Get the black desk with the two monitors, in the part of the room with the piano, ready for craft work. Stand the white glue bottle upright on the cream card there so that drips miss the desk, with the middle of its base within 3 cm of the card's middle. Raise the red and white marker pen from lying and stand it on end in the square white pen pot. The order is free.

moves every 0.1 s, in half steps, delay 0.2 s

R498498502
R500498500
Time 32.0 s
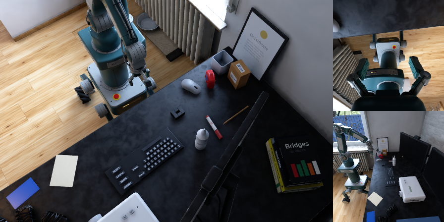C564 R472797434500600500416500446070

R504498496498500498500
R510502493494500496500
R515504491490500493500
R523508485486500493500
R531512482485500491500
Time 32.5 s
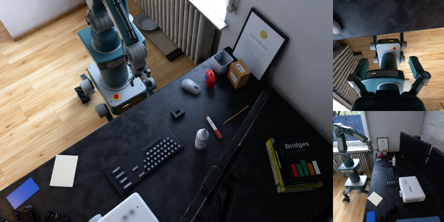C564 R474798433502600497416500446070

R538518476481500487500
R540522472477498485500
R546524469475496484500
R552524467473494482500
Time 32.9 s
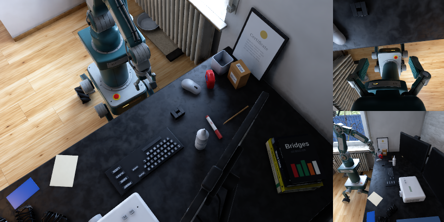C564 R481802428509598485416500446070

R556526465473494480500
R556526467473492480500
R554526467473492480500
R554528465471494480500
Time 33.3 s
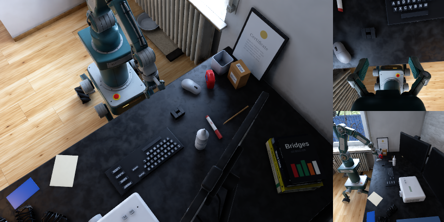C564 R493808421523592468418500443070

R556530461471494480500
R559530459473494480500
R557530459473496478500
R556532463473496478500
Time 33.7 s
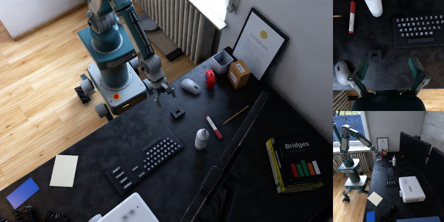C564 R506815413537580452421499439070

R554530463473496478500
R552528463475496480500
R548524465477496483500
R540520470481496485500
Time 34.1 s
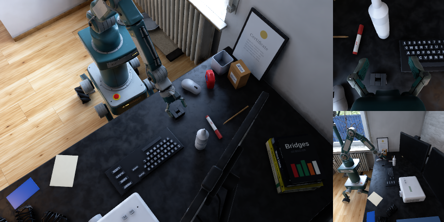C564 R518822405549563440423500437070

R532516476485498485500
R525514480487498489500
R519510485491498491500
R511504491
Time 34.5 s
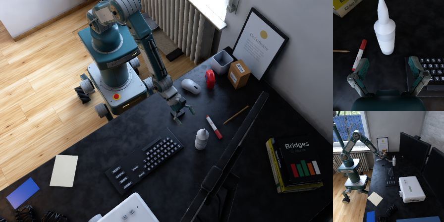C564 R527827399556549434424500435070

R504500496498500498500
hold
R498496500
hold
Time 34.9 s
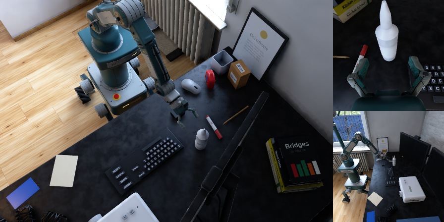C564 R529829397558546433424500435070

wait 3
R496494502
hold
R496494500
hold
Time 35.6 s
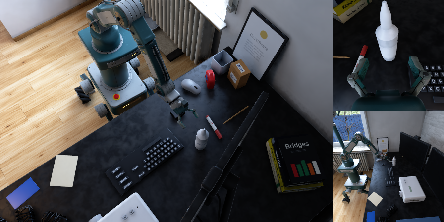C564 R529828397558546432424500435070

hold
R502500498
R506504492
R513508485
R517512477
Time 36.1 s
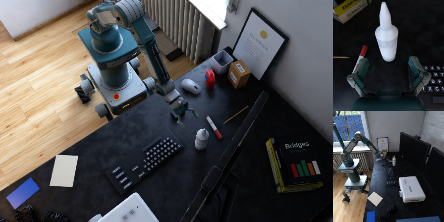C564 R530829396558546433424500435070

R522518471
R526520468
R528520468
R526518472
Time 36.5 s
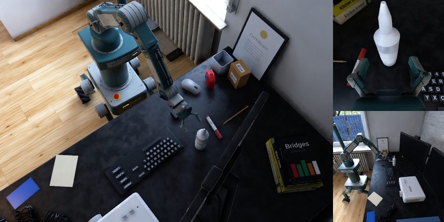C564 R534832391558546433424500435070

R524516473
R522514475
R517510481
R511504489
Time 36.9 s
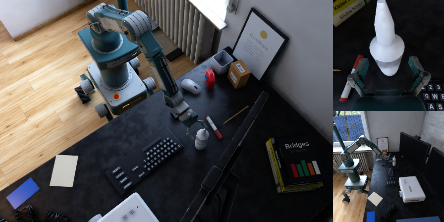C564 R541837384558546433424500435070

R504500494
hold
hold
R496496502498500500471
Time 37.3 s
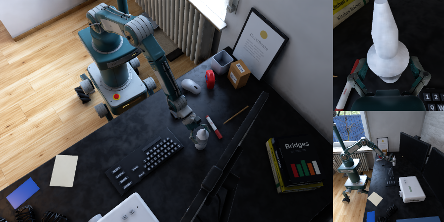C564 R543839382558546433424500435070

hold
hold
hold
hold
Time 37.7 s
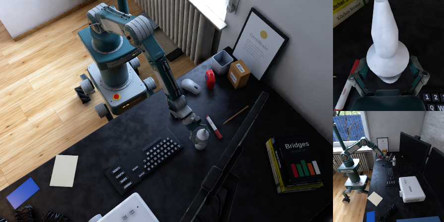C564 R543839382558545432424499435056

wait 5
R498496502
R498492502
R496484502
R496474500
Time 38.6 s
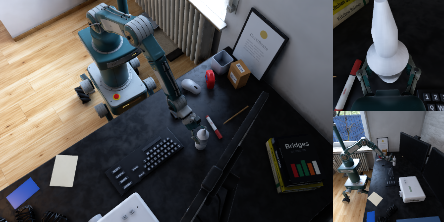C564 R543838382558545432424499435052

R496466500500500498500
R492460500
R486452497500502500500
R476450493500504500500
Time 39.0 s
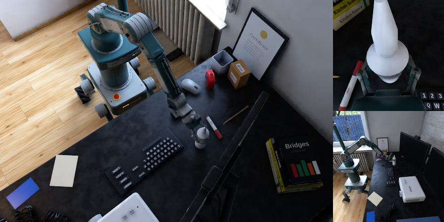C564 R542833382558545432424500435052

R463454486500506500500
R449460481500508500500
R437468480500510500500
R425472477500512498500
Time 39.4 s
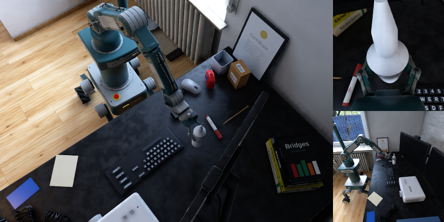C564 R535824380555545430422499438052

R417478473500512500500
R408480466500514500500
R404484466500516500500
R402490468500516500500
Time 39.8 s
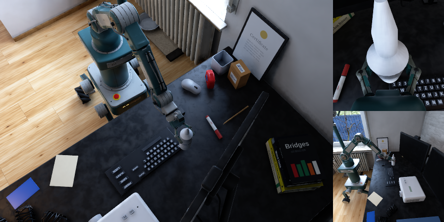C564 R518819373549545425416500445052

R402492470498518500500
R403492474500518500500
R401490478500516500500
R397488480500516500500
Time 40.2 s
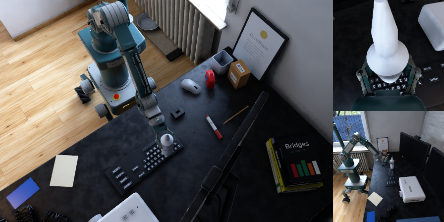C564 R498818367539545420410500456052

R399490480500518500500
R401492480500518500500
R405496478500518500500
R403498478500518500500
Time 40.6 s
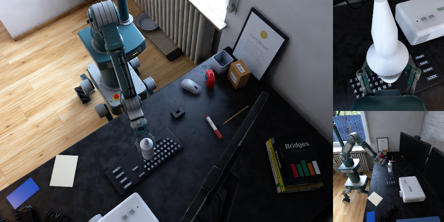C564 R476817362529545416405500467052

R405496480500518500500
R403494484500516500500
R401496486500518500500
R401500488498518500500
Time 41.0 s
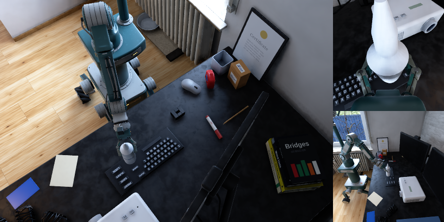C564 R453817357517546413402500481052

R403500488498518500500
R399498486500518500500
R399496488500518500500
R400498492500516500500
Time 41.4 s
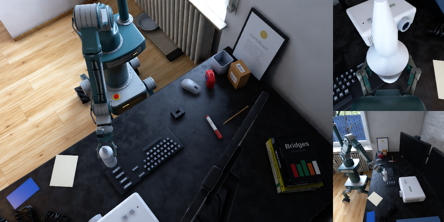C564 R431817353505545411400500494052

R402498494500516500500
R402500494500518500500
R404502494500518500500
R408504494500516500500
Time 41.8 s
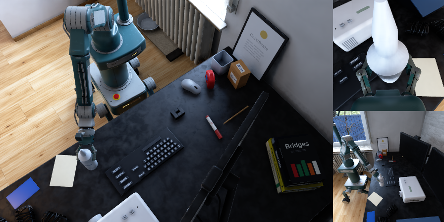C564 R413818351496545411400500505052

R412504495500514500500
R418508497500514500500
R428516500500514502500
R440524502500512502500
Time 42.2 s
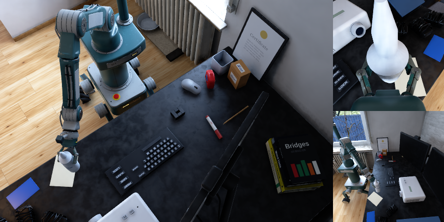C564 R394820350486546412401500516052

R456530505498508500500
R469532508498506500500
R482532507
R490530505
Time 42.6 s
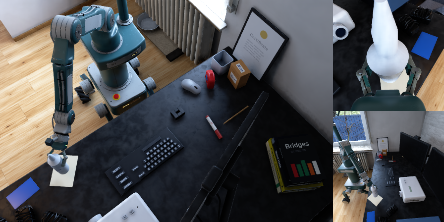C564 R383827350480545413403500522052

R494526504
R496520502
R498512502
R500504502
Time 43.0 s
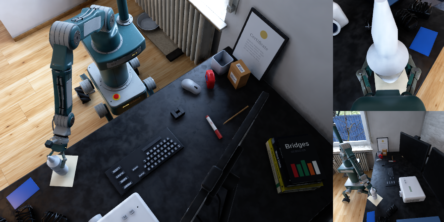C564 R382834350480545413403500523052

R500498502
hold
hold
R502496502
hold
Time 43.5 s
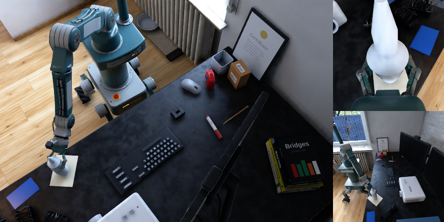C564 R381835350480545413403500523052

R502500506
R502506508
R502508508
R504508506
R504504506
R502502506
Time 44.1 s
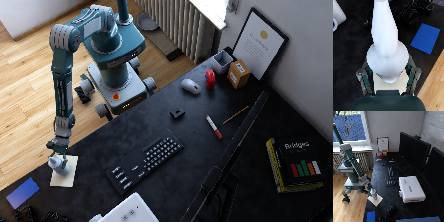C564 R382837351480545413403500523052

R500500504
R500500504
R500496504
hold
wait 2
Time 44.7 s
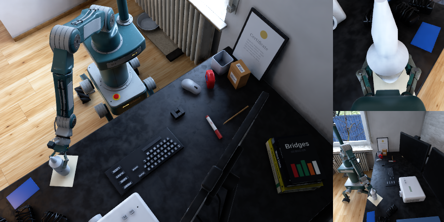C564 R382838352480545413403500523052

hold
hold
R500496504500500500518
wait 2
R502496502
hold
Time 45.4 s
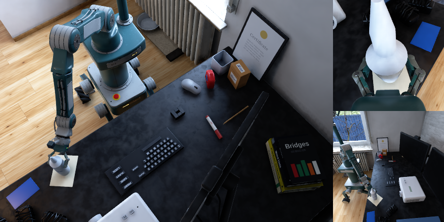C564 R382838352480545413403500523070

hold
R502494506
R503492512
R505486518
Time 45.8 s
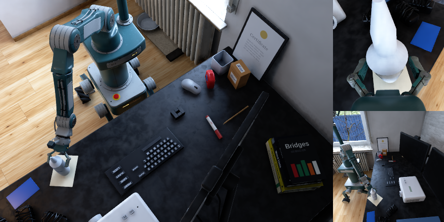C564 R382838352480545413403500523070

R508482527
R510478535
R510474541
R508474541
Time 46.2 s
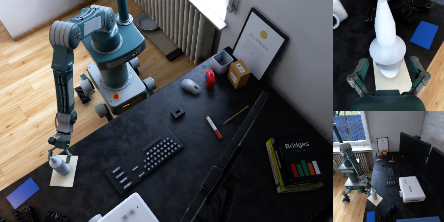C564 R384835357480545413403500523070

R508476537
R506482528
R503488516
hold
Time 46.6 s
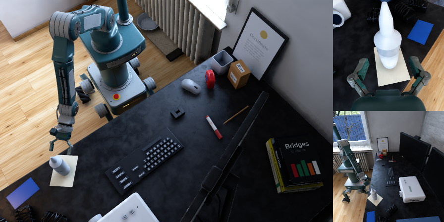C564 R385831365480545413403500523070

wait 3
R502496502
R504496504
hold
hold
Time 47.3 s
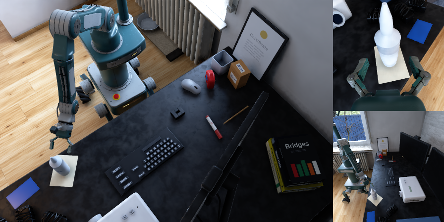C564 R385831365480545413403500523070

hold
R504494504
R509492509
R517488513500498500500
R523486515500496500500
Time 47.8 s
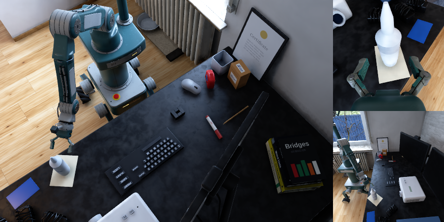C564 R386830366480545413403500523070

R535484520502494500500
R549484523502492500500
R559484526502490498500
R568482528504488498500
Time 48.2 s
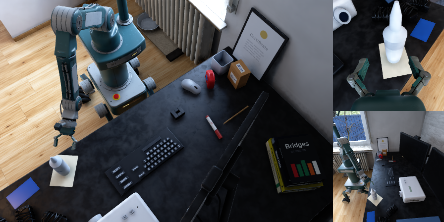C564 R392828369483546413402499519070

R580482533508486498500
R592484538510484499500
R598486538510482499500
R602486536512480499500
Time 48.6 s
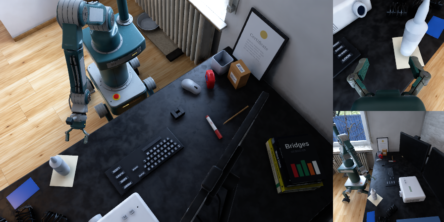C564 R408825375491550414401500510070

R602490532516480501500
R598494530516480501500
R600494532518478501500
R602492532520478501500
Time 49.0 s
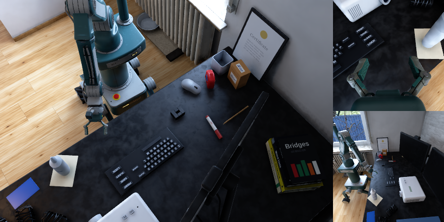C564 R430824383503558419400499496070

R600492530520478501500
R600492528520476501500
R596496532520476503500
R596498534520478505493
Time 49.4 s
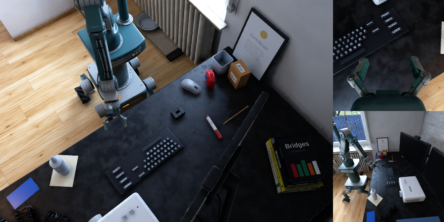C564 R451823389514569429402499480070

R594502536520478505500
R592506534520478505488
R586504529518480505500
R577500523514484507500
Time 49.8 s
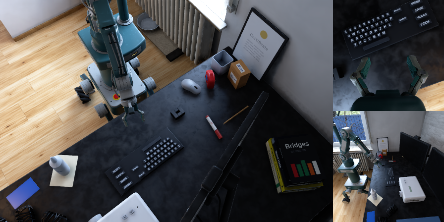C564 R471824397522579443407500464061

R575500523514486507493
R580504529514488507500
R588506533516490507493
R594508532516492507500
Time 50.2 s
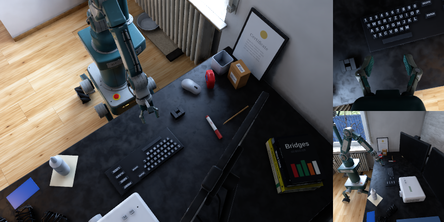C564 R488825402523586455411500454049

R600508530514496507496
R598510532512500507500
R596508534512502507500
R592512532510504505500
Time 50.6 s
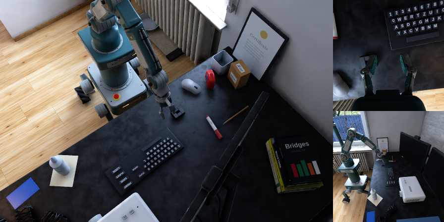C564 R512827409519592466413499450041

R590516530508504502500
R586520527506504502500
R585522525504504500500
R577528521502502500500
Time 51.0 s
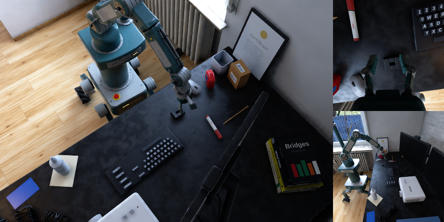C564 R532831416515595471412499453041

R567532516
R553536511
R542536507
R528532500
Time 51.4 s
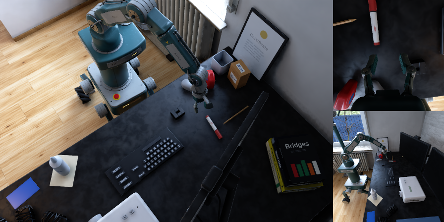C564 R546838420514595472411499454041

R516524497500498498500
R506516498
R502508500
R500502500
